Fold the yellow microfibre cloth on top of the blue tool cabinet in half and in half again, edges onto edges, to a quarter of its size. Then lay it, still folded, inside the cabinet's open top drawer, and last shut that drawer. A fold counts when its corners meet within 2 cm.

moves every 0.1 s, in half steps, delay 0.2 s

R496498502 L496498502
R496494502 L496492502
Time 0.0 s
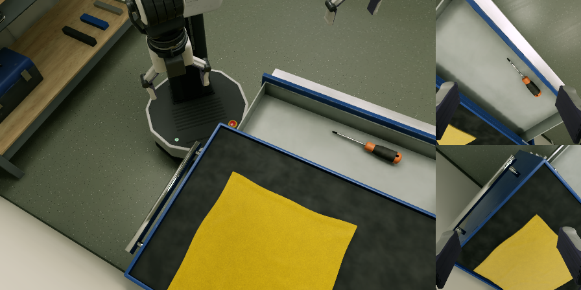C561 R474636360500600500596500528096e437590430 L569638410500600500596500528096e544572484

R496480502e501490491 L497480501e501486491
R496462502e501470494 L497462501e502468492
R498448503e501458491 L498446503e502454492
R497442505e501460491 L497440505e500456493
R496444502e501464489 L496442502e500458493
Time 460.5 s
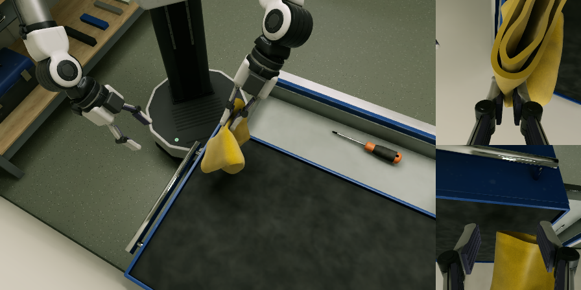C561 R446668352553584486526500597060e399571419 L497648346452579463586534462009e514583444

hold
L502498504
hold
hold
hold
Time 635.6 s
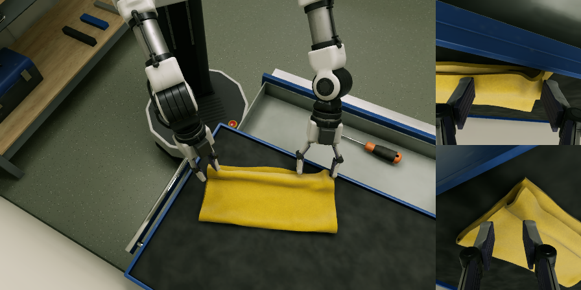C561 R484685336521595477579498562030e443597413 L551693337492580441599500487070e538606434

L498512503
L498510503
L499496506
hold
L500496504
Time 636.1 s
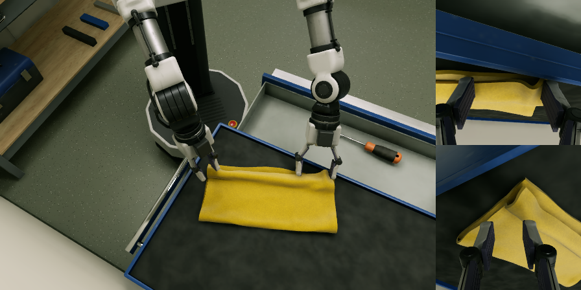C561 R484685336521595477579498562030e443597413 L551695337492580440599499487070e538608434

hold
hold
hold
L499490506499498502500
L499480506497496501500
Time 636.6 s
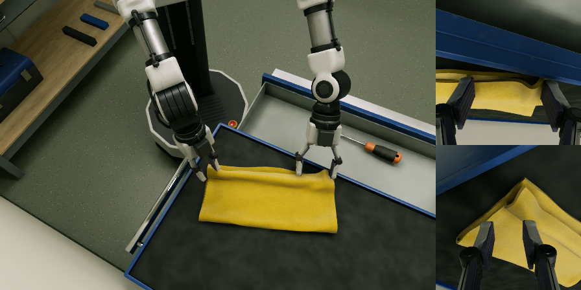C561 R484685336521595477579498562030e443597413 L551695337492580441599500487070e538607434

L499468506497494501500
L499466506497494501480
L503472506
L508486507498498499464
L511496504
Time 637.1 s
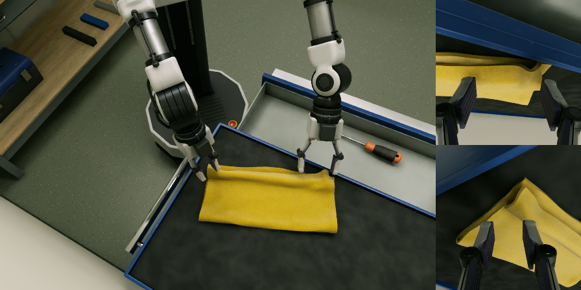C561 R484685336521595477579498562030e443597413 L551690338494579439600500490059e537603435

L511502504500500500486
L509506505
L505508503
L502514501
L499516502
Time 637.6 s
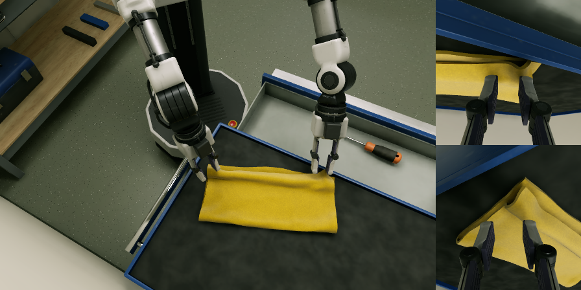C561 R485685336521595477579498562030e443598413 L554690338494579439600500491022e539603436

L499516502
L499510502
hold
hold
hold
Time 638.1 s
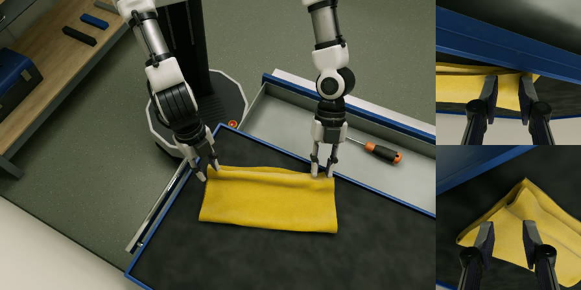C561 R484685336521595477579498562030e443597413 L554693337494579439600500491022e540606435

L497500501
L497500494
L495502488
L496500484
L494500483
L495498481
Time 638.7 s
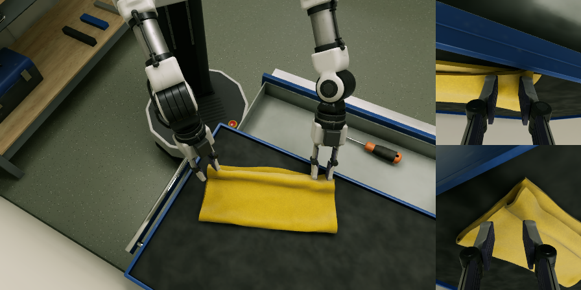C561 R484685336521595477579498562030e443597413 L554694335494579439600500491022e539608434

L495498481
L495496481498500499500
L493498480
L493498480
L495498481
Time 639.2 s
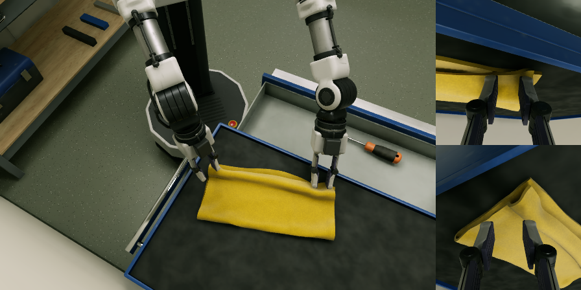C561 R484685336521595477579498562030e443597413 L553694330494579439600500491022e539614432

L497498482
L494498483
L494498483
L495498488
L497498494
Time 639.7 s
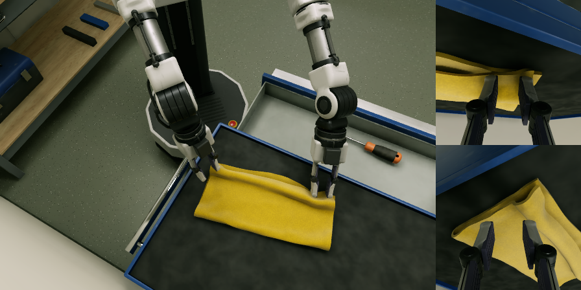C561 R484685336521595477579498562030e443597413 L552694324494579439600500491022e538622430

hold
hold
hold
hold
L499498511500502500500
L500498516
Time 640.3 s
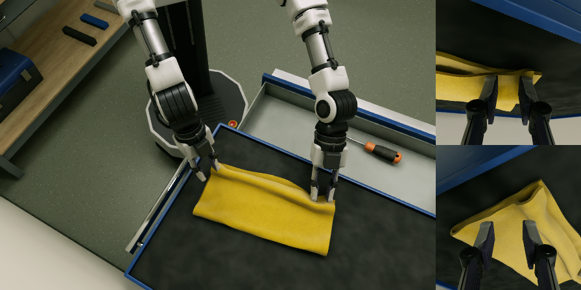C561 R484685336521595477579498562030e443597413 L552694322494579439600500491022e538626429

L500498523
L500498528
L501498531
L502496529
L503496527
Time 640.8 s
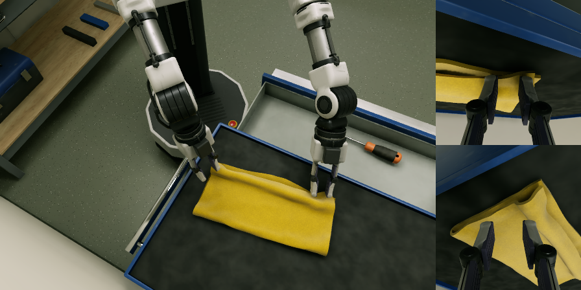C561 R484685336521595477579498562030e443597413 L553694326494579439599500490022e538621430

L502498529
L502498529
L501498526
L499498522
L500498516
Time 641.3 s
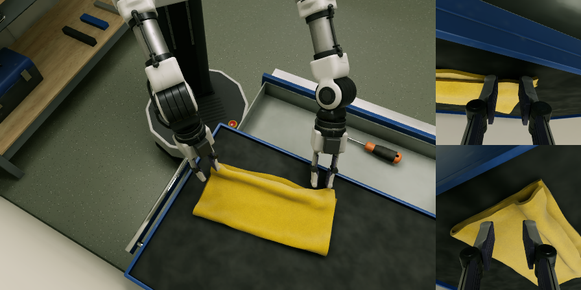C561 R484685336521595477579498562030e443597413 L554694332494579438600500490022e539613433

hold
L499498506
hold
L497498505
hold
L496492507500500500504
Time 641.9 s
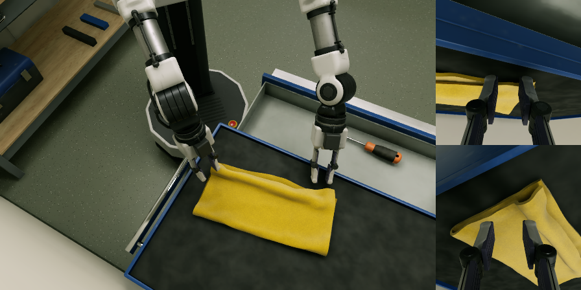C561 R484685336521595477579498562030e443597413 L554694334494579439599500490022e539610434

L494478510
L486464513501502498517
L472456516505508499500
L458458517510514499519
L449462517513516498500
L453470514513516498511
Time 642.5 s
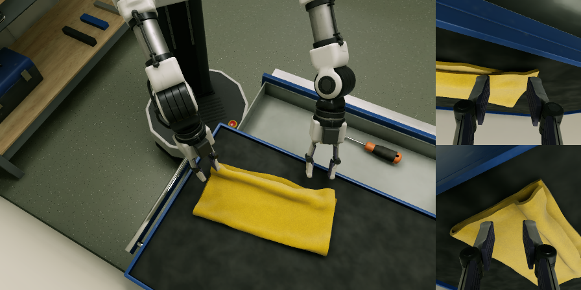C561 R485685336521595477579498562030e443597413 L552688336493580440599500488040e537604435

L462478510510514499500
L477486508507508500500
L490494506503504499500
hold
hold
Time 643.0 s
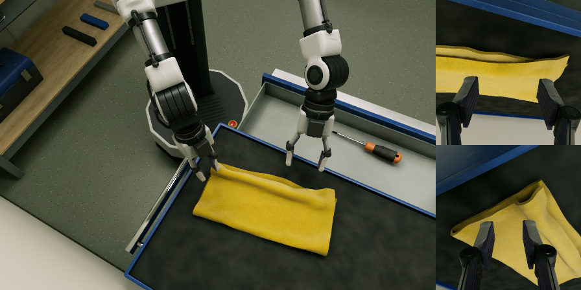C561 R484685336521595477579498562030e443598413 L542682338488585448597500477062e532600436

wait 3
L499498502
hold
L499498502
hold
hold
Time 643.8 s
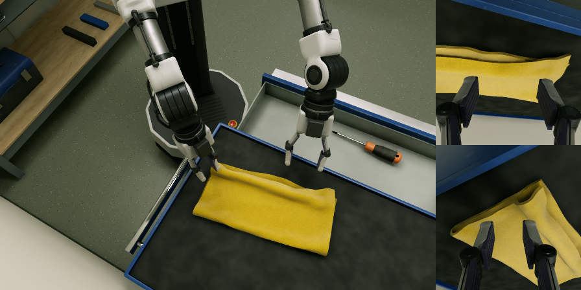C561 R484685336521595477579498562030e443597413 L542682338488585449597500476062e532600436

R490488513497492498504 L484498496500502500500
R481476521492484493512 L471498486500506500500
R472464532487476490500 L453500478502510501500
R466458538486472488508 L446500474502512501500
R461454540486470488500 L444504473500512500500
R455456534486472488506 L450504474500510500500
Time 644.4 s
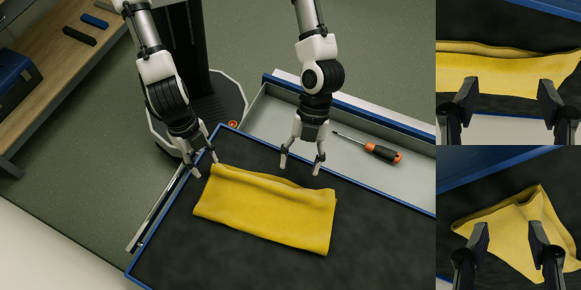C561 R482681339526593475573498569042e441590417 L537682335486585450596500473062e530603434

R449462524489476491500 L463506481500508500500
R444464517495480493505 L470508488
R441468510497484494500 L481510496
R439470506497488494504 L487508499
R437472505499490495500 L488508500
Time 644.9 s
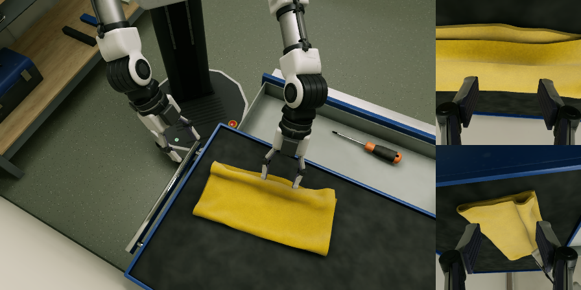C561 R471671346540587472556500583060e429576422 L526684329482586452594500465062e526613430

R437472505498490496505 L488510500
R438474504498488496500 L487510502
R441474503496488495500 L489510503
R454480504498492496500 L492506502
R467484504499494497500 L496504502
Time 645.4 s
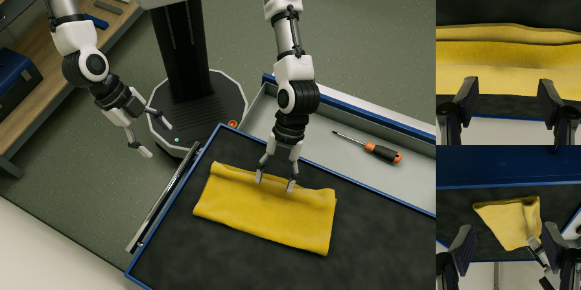C561 R455664347548584474547500588068e411570421 L523687327482586452594500466062e524615429

R485490503
R496496502
L501498505
hold
hold
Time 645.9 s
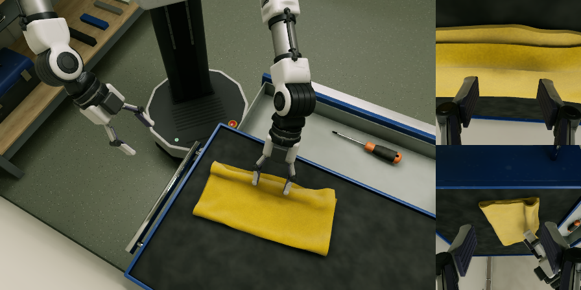C561 R447661347551583476543500590068e402569421 L522688327482586452594500465062e523617429

hold
hold
R502498504 L503498506
hold
hold
hold
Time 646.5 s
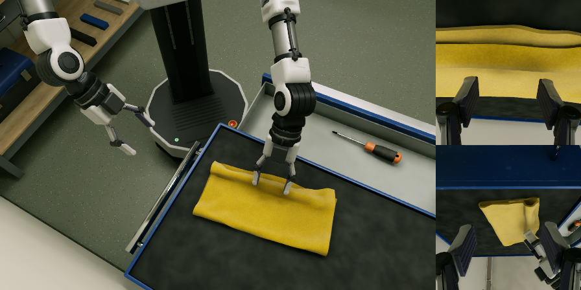C561 R448662347551583476543500590068e402569421 L522688327482586452594500466062e523616429

hold
L499502506
L499508506
L500512504
L501512505
L501510505
L501508505
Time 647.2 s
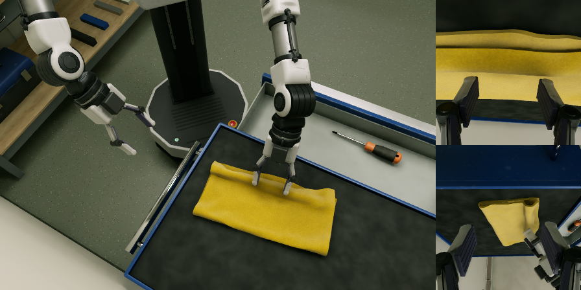C561 R448662347551583476543500590068e402569421 L522689327482586452594500466062e523617429

R501496503 L500510504
L501510505
L500512507
L500510507
L500512504
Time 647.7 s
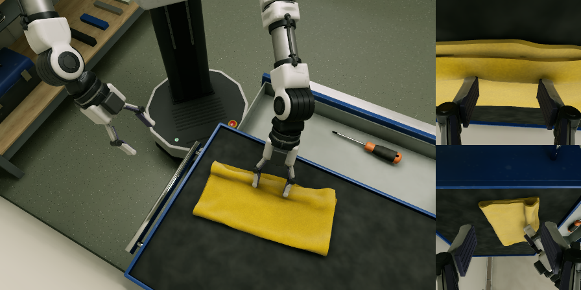C561 R448661347551583476543500590068e402569421 L522692327482586452594500465062e524619428

L500510504
L500510504
L500510504
L500512504
L501516505
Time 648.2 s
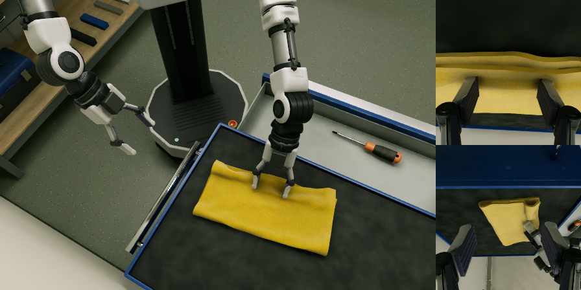C561 R448661347551583476543500590068e402569421 L522695328482586452594500466062e524620428

L502498504
hold
hold
L500500504
L499500506
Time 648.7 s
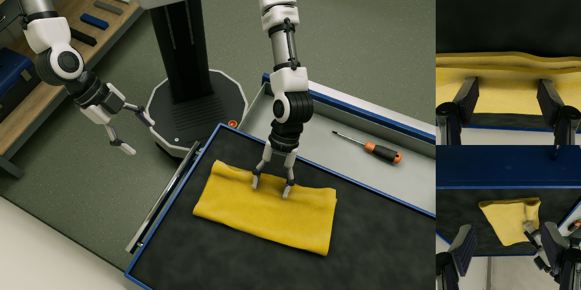C561 R448661347551583476543500590068e402569421 L522695328482586452594500465062e524621428

hold
hold
L500500504500500500490
L500500504500500500490
L500500504500500500490
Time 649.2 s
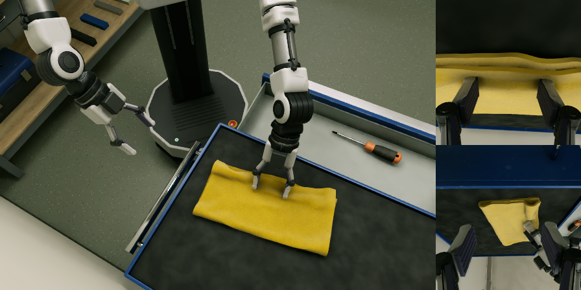C561 R448661347551583476543500590068e402569421 L522695328482586451594500466062e524621428

L501502505500500500494
hold
hold
hold
L500502504500500500490
L500502504500500500490
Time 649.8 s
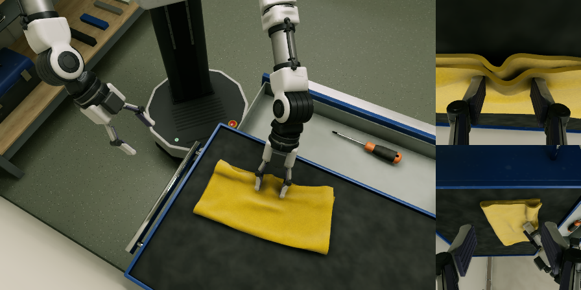C561 R448661347551583476543500590068e402569421 L522695328482585451594500466048e524620428

L500504504502500501493
hold
L501504505
hold
L501504505500500500490
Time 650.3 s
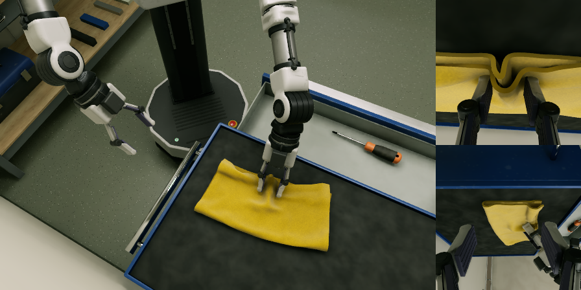C561 R448661347551583476543500590068e402569421 L522695327482586452594500466034e524621428

L500504504500500500490
L500506504500500500494
hold
hold
hold
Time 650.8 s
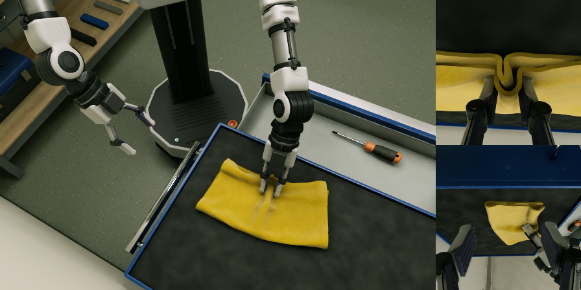C561 R448661347551583476543500590068e402569421 L522695328482585451594500466021e524621428

L501506505500500500490
L501506505500500500490
L500506504500500500493
L500506504503500499493
L500506504503500499494
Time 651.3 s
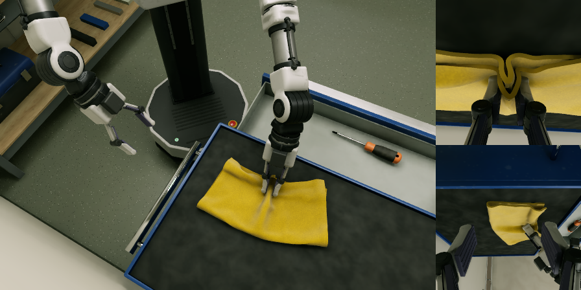C561 R448661347551583476543500590068e402569421 L522695328482585451594500466014e524620428

L501506505500500500494
L500506507500500500494
L500506507500500500495
L500506504502500501495
L500506504502500501495
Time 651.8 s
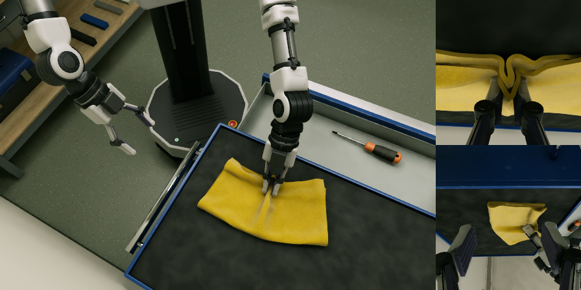C561 R448661347551583476543500590068e402569421 L522695328482585451594500466010e524620428

hold
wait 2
L501488505
L500470507500502500500
L500444504497502501500
L499428506
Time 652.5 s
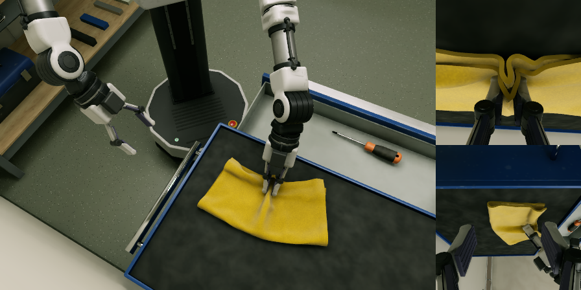C561 R448661347551583476543500590068e402569421 L522694328482586452594500466010e524620428

L498420508497500501500
L496422511497500501500
L493426512
L489430515496502502500
L486436517498502503500
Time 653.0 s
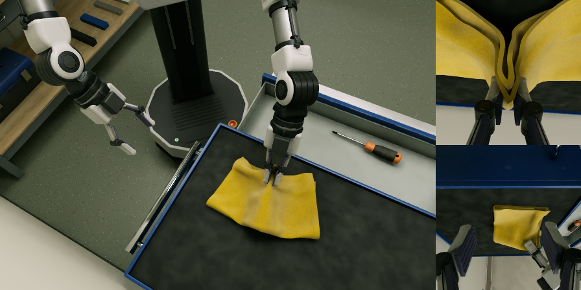C561 R448661347551583476543500590068e402569421 L522679328482585450594500465010e523609431

L484444521498502503500
L481446521500504504500
L480448523499504506500
L477450524
L477452524498502503500
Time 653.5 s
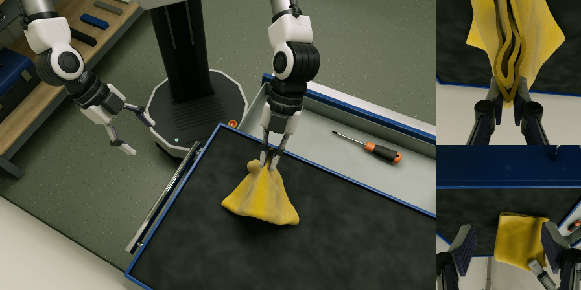C561 R448661347551583476543500590068e402569421 L518663331479583448593501464010e520596436

L476450526498502503500
L479452525497504505500
L484460521
L489474515500502504500
L495488509
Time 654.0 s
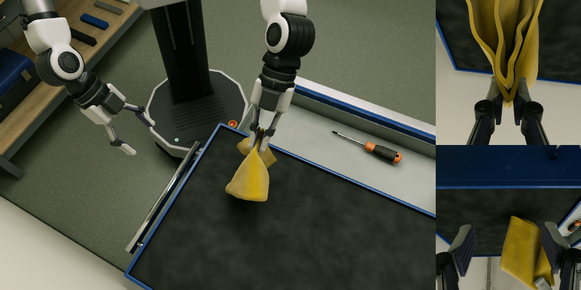C561 R448661347551583476543500590068e402569421 L512652336475581447593504462010e516586442

hold
hold
hold
hold
hold
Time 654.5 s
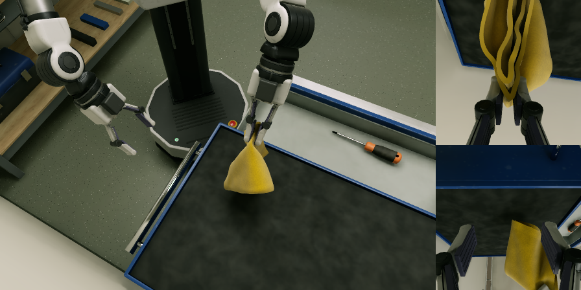C561 R448661346551583476543500590068e402569421 L511648338473581448592505462009e515584443

hold
hold
hold
hold
hold
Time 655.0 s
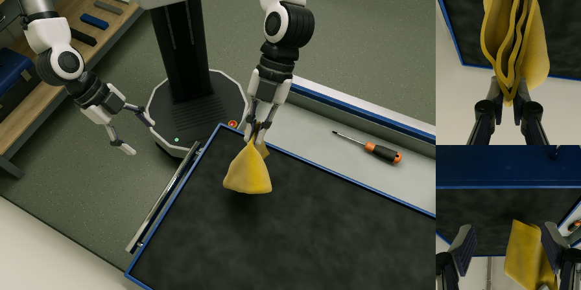C561 R448661347551583476543500590068e402569421 L511648338473581448592505462009e515584443

hold
hold
hold
hold
hold
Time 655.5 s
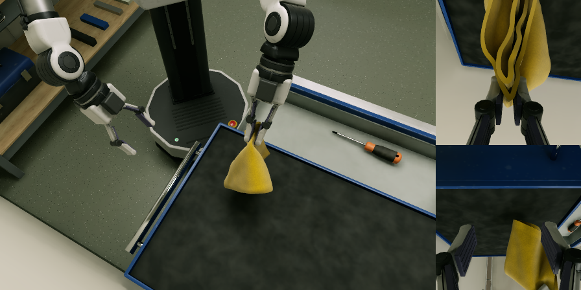C561 R448661347551583476543500590068e402569421 L511648338473581448592505462009e515584443

hold
R501498503500500500460
R501498503500500500460
R501498503500500500460
R501498503500500500460
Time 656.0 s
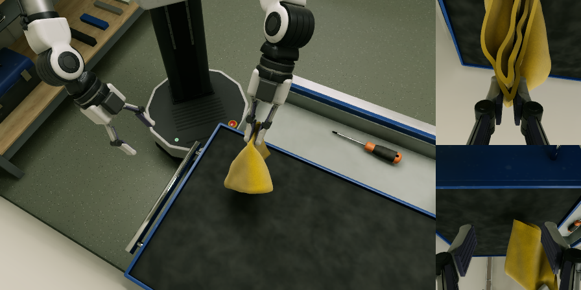C561 R448661347551583476543500590068e402569421 L511648338473581448592505462009e515584443

R502498504500500500467
hold
hold
hold
hold
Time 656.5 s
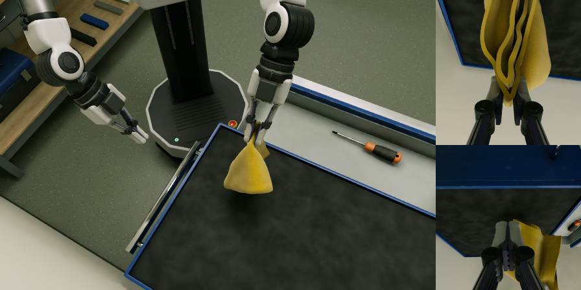C561 R448661347551583476543500590000e403569421 L511648338473581448592505462009e515584443

hold
L516496500498500499500
L533494496495500497500
R501498503 L550492489494500494500
L561490486492498493500
L566490485492498493500
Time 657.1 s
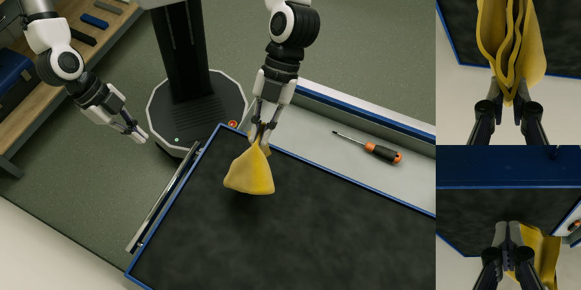C561 R448661347551583476543500590000e403569421 L515648337474580446592503461009e517585443

L566490485492498493500
L565492487492498493500
L564494486492498493500
L564496486490498494500
L565500484491498495500
